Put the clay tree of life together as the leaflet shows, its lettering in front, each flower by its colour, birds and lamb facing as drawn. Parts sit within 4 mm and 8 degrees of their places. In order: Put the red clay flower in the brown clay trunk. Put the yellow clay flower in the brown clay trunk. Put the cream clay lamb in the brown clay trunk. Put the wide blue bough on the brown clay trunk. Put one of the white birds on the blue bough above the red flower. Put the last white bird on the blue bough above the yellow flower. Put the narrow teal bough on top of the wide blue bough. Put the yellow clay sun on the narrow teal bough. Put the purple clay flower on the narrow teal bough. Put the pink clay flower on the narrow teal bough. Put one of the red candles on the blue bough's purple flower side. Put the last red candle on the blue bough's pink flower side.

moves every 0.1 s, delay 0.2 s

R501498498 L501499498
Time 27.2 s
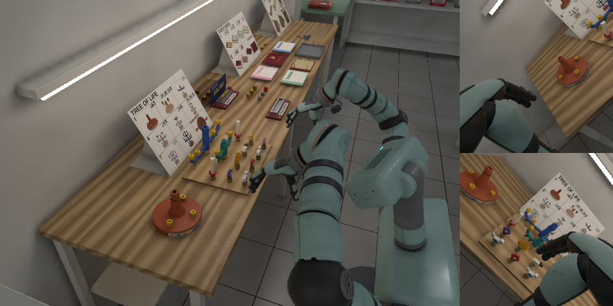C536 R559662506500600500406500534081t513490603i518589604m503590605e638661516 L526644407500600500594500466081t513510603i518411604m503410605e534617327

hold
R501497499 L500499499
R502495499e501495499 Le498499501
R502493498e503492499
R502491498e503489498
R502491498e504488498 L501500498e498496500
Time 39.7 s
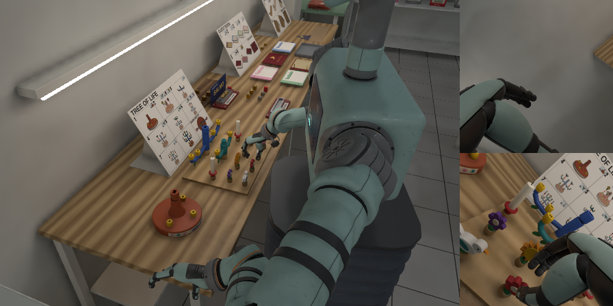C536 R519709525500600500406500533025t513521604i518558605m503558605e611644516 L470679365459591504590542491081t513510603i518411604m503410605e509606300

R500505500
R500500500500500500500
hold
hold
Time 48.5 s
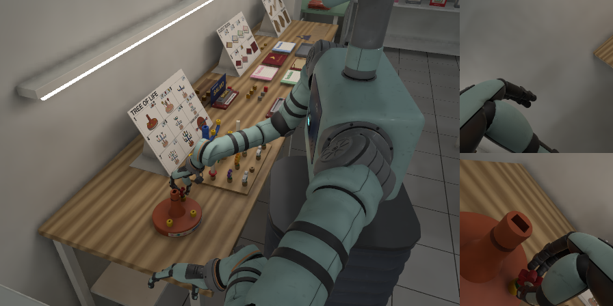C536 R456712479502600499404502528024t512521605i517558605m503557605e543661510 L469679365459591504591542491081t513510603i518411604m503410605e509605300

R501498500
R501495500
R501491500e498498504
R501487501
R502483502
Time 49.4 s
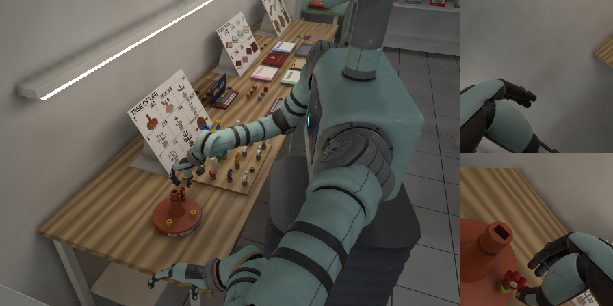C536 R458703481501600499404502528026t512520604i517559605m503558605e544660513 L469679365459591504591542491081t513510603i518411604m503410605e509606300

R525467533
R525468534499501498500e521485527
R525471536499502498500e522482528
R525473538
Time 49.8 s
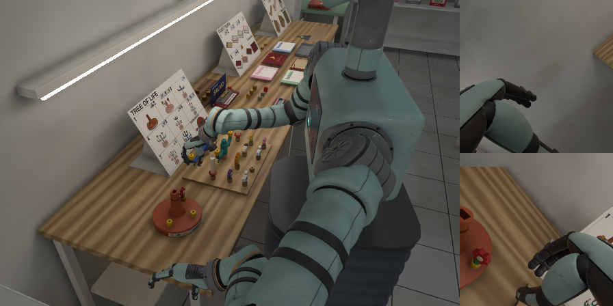C536 R468689494502600498404502528026t512520604i517559605m503558605e553657522 L469679365459591504591542491081t513510603i518411604m503410605e509606300

R526477540499501498500
R527481543499502498500
R527486544
R527490543500501499500
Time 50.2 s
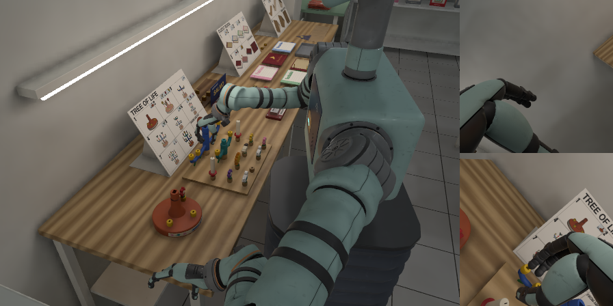C536 R479678511504600496405505530026t512520604i517559605m503558605e564648535 L469679365459591504591542491081t513510603i518411604m503410605e509606300

R528494544
R528499544501501500500
R527505543502501501500e536486498
R528510542502501502500
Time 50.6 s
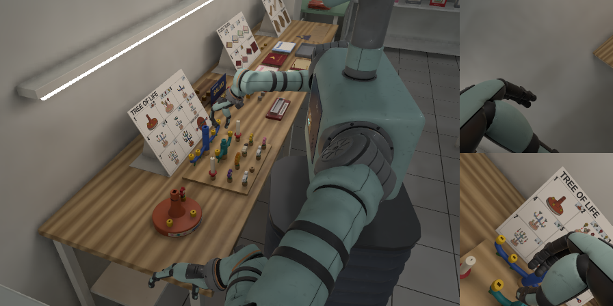C536 R490675531505600496405506532026t512520604i517559605m503558605e580635543 L469679365459591504590542491081t513510603i518411604m503410605e509606300

R529515540502501502500
R529518538502501502500
R530520536
R530522534502501501500
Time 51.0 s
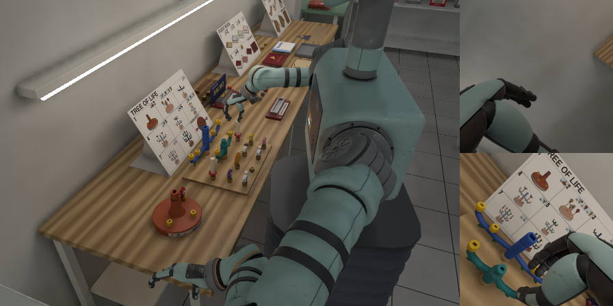C536 R502681550502600498406503533026t512520604i517559605m503558605e595630541 L470679365459591504590542491081t513510603i518411604m503410605e509606300

R528521531
R525519527501501501500
R519515521e506500496
R513510514
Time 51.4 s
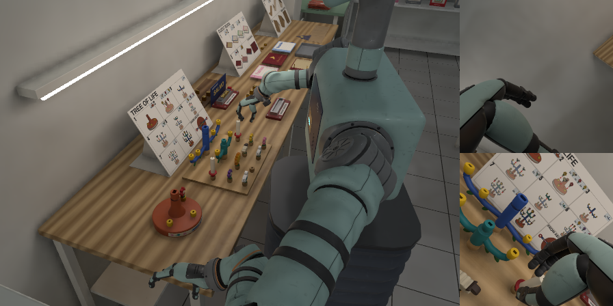C536 R515690565500600499406500534026t512520604i517559605m503558605e604627538 L470679365459591504590542491081t513510603i518411604m503410605e509606300

R507504507
hold
hold
hold
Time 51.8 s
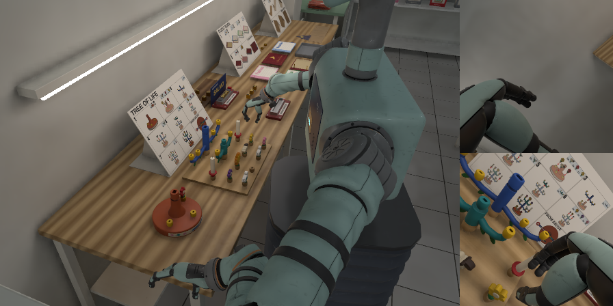C536 R520694570500600500406500534026t512520604i517559605m503558605e605626538 L470679365459591504590542491081t513510603i518411604m503410605e509606300

hold
R499499499
R499499498
R499499498
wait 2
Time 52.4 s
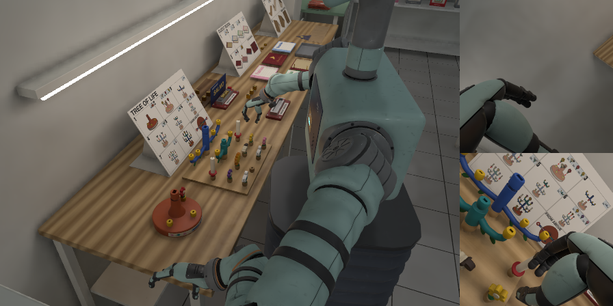C536 R519694570500600500406500534026t512520604i517559605m503558605e605627538 L470679365459591504590542491081t513510603i518411604m503410605e509606300

R500507499
R500518499
R500526500
R500531500
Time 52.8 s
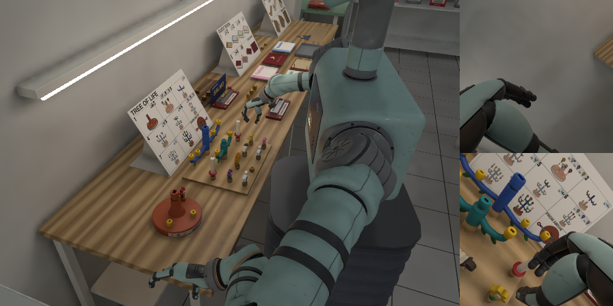C536 R519696570500600500406500534026t512520604i517559605m503558605e605628537 L470679365459591504590542491081t513510603i518411604m503410605e509606300

R500529499
R500524499
R500518500
R500511500
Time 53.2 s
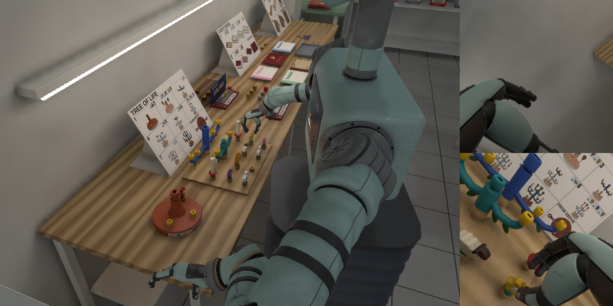C536 R519709570500600499406500534026t512520604i517559605m503558605e601635535 L470679365459591504590542491081t513510603i518411604m503410605e509606300

R500504499
hold
hold
hold
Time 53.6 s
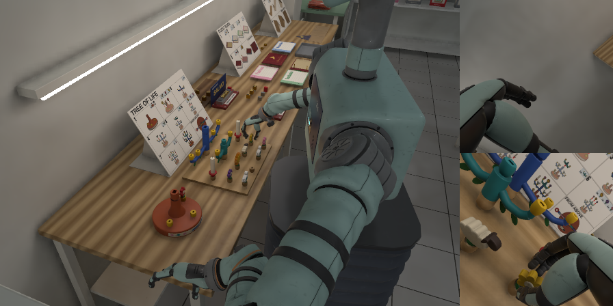C536 R519715570500600500406500534026t512520604i517559605m503558605e599638534 L470679365459591504590542491081t513510603i518411604m503410605e509606300

hold
R501499500
hold
R500498500
R500498500
hold
Rt500504500i500497500m500497500
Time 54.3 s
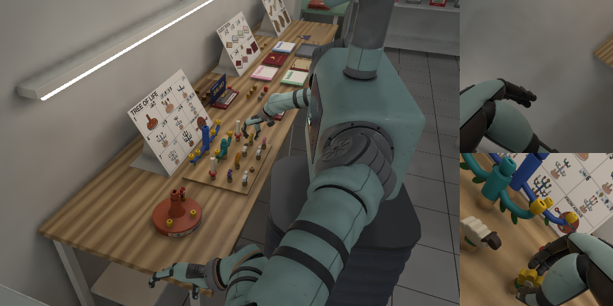C536 R519715570500600500406500534026t512520604i517559605m503558605e599638534 L470679365459591504590542491081t513510603i518411604m503410605e509606300

Rt500506500i500494500m500494500
hold
Rt500505500i500494500m500494500
Rt500504500i500494500m500494500
Rt500504500i500494500m500494500
